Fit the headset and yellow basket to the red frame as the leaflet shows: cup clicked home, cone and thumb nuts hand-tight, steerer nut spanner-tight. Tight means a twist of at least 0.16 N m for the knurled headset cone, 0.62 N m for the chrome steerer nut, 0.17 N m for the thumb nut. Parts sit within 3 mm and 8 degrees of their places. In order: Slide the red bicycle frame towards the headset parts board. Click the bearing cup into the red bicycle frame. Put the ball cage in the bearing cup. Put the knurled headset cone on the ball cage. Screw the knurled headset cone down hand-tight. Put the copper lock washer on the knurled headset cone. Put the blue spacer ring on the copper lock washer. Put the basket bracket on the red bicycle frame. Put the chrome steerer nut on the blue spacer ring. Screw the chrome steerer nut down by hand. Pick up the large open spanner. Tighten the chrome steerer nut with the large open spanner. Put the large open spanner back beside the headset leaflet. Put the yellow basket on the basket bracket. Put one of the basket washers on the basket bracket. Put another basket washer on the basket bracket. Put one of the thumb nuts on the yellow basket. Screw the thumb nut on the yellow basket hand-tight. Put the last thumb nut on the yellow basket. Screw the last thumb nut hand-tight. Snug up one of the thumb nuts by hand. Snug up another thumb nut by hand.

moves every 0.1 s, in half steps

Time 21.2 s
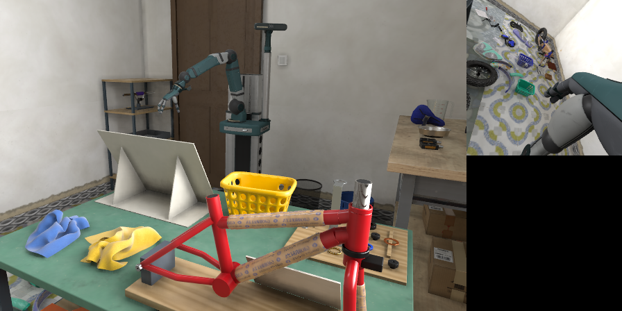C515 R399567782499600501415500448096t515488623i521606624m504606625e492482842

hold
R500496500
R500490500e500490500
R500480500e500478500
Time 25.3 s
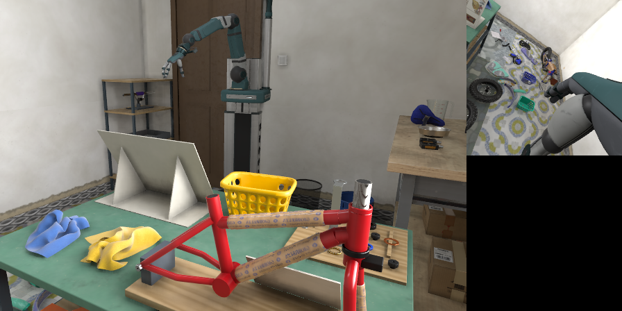C515 R412512767499600501423500436096t515488623i521606624m504606625e495426840

B500500566
B500500572
B500500576
B500500580
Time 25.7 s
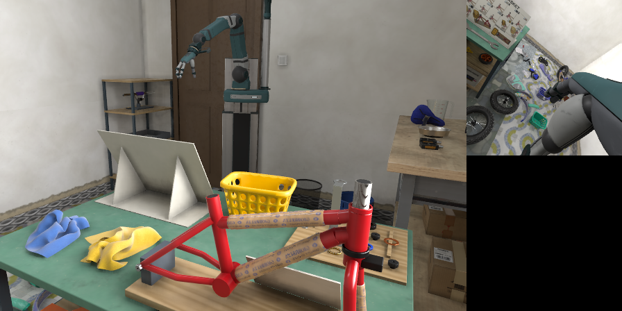C515 R435512748499600500439500421096t515488623i521606624m504606625e500426837

B500500583
R502498500 B500500584
B500500584
B500500582
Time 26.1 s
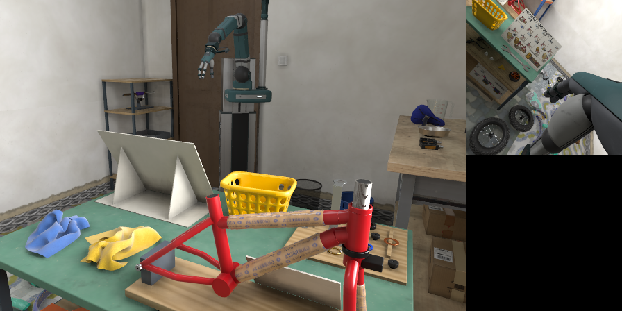C515 R465512733499600500460500408096t515488623i521606624m504606625e507426835

R500500500 B500500579
B500500575
B500500570
R500500500 B500500563
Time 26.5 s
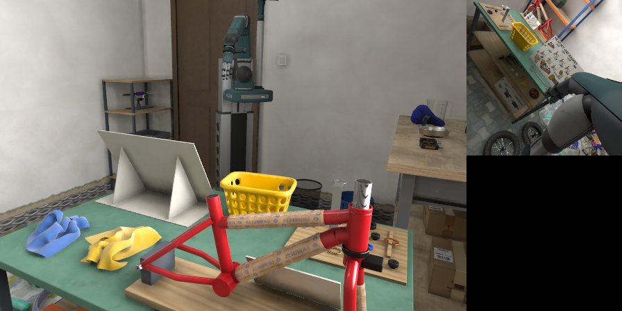C515 R494512726499600500480500402096t515488623i521606624m504606625e513426835

B500500555
B500500547
R500500500 B500500537
B500500528
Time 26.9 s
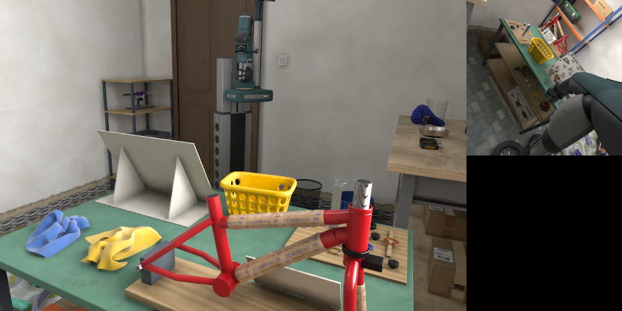C515 R512512725499600500493500400096t515488623i521606624m504606625e517426836

R498500500 B500500518
hold
B502500500
B507500497
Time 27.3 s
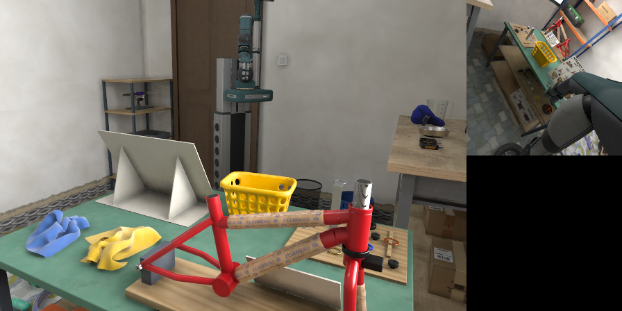C515 R515512725499600500495500400096t515488623i521606624m504606625e518426836

R500500498 B512500495
B517500494
B521500492
B526500490
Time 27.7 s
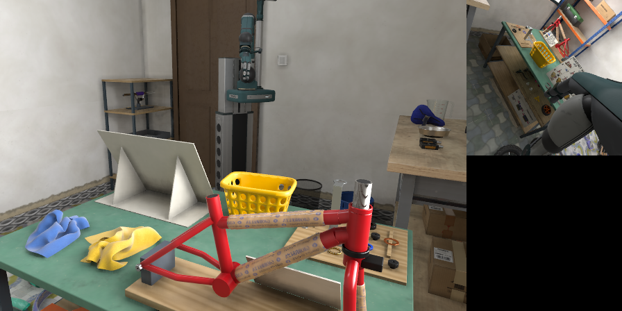C515 R516512718499600500493500400096t515488623i521606624m504606625e521426830

B530500489
B535500487
B540499486
B544499484
